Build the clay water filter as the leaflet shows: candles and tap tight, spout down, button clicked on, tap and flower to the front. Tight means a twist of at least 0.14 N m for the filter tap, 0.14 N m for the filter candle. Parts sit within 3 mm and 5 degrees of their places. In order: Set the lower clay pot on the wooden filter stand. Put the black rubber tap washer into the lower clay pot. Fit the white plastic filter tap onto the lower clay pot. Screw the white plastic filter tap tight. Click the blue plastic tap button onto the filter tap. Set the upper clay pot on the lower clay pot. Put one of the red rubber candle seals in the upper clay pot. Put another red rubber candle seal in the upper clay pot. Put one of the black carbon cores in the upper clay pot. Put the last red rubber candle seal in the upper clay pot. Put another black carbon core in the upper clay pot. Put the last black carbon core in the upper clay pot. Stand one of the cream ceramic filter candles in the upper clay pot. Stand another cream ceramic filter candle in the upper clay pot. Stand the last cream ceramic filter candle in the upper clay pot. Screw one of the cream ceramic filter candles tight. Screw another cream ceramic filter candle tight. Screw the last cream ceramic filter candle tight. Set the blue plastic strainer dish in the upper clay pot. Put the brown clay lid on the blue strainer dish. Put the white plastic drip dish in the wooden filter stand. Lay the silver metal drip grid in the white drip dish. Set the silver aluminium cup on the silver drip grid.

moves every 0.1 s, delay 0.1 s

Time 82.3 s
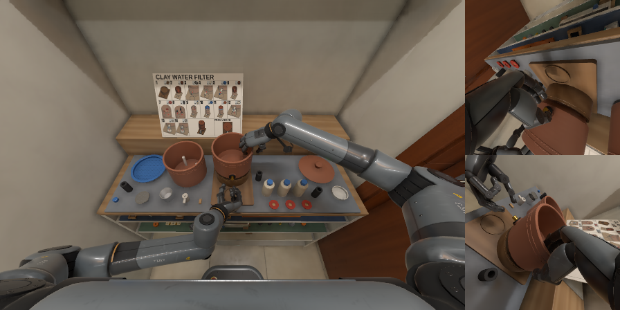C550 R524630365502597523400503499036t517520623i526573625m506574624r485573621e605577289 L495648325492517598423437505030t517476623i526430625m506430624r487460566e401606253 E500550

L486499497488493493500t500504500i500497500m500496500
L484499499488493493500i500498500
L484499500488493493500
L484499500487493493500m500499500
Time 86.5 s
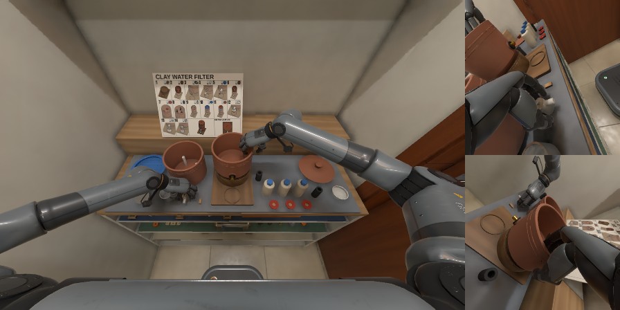C550 R524630365502597523400503499036t517520623i526573625m506574624r485573621e605577289 L448667325500600502404500474041t516482623i526425625m506424625r487460567e381577256 E500550

Lt500496500i499505500m500505500
Lt500496500i499505500m500505500
Li499505500m500505500
Lt500496500i499506500m500505500
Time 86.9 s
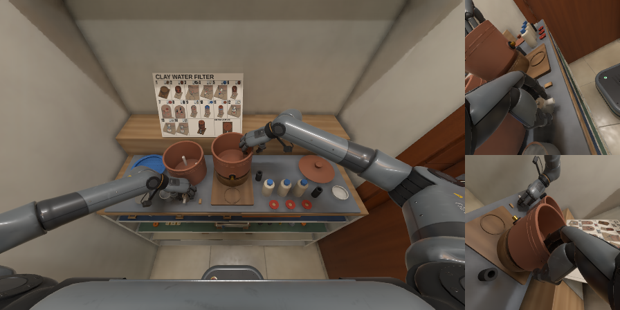C550 R524630365502597523400503499036t517520623i526573625m506574624r485573621e605577289 L448667325500600502404500474030t517477623i525431625m506431625r487460567e381577256 E500550

Lt500496500i499506500m500505500
Lt500496500i499506500m500505500
Lt500496500i499506500m500505500
Lt500501500i500501500m500505500
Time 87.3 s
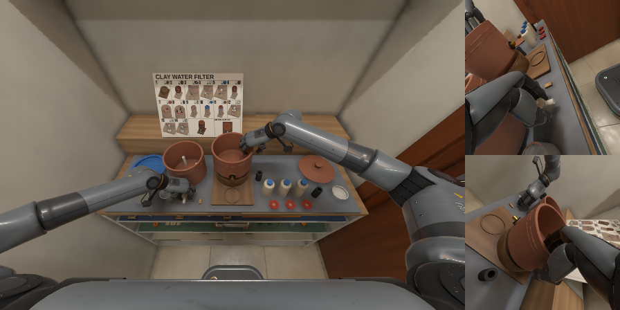C550 R524630365502597523400503499036t517520623i526573625m506574624r485573621e605577289 L448667325500600502404500474020t516474624i525437625m506437625r487460567e381576256 E500550

Lt501498499i500503499m500501499
Lt501493498i500504498m500502498r500500499
Lt501490498i500505498r500500497
Lt500492499i500504499
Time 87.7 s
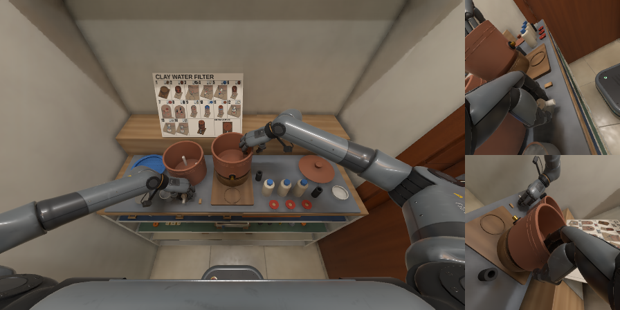C550 R524630365502597523400503499036t517520623i526573625m506574624r485573621e605577289 L448667325500600502404500474019t517474623i525439625m506438624r487460566e381576256 E500550

Lm500502500r500500497
Lr500500497
Lr500500497
Lm500503499r500500497
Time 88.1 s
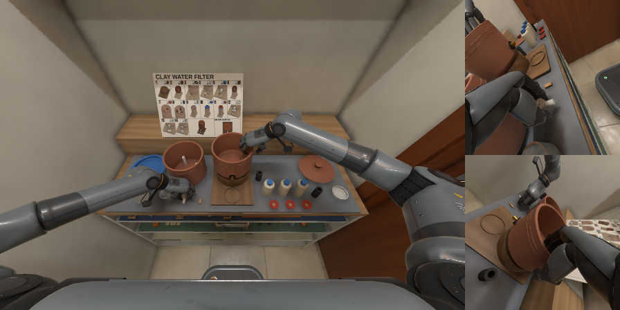C550 R524630365502597523400503499036t517520623i526573625m506574624r485573621e605577289 L448667325500600502404500474019t516473624i525438625m506437625r487460562e381576256 E500550

Lr500500497
Lr500499498
Lr500499498
hold
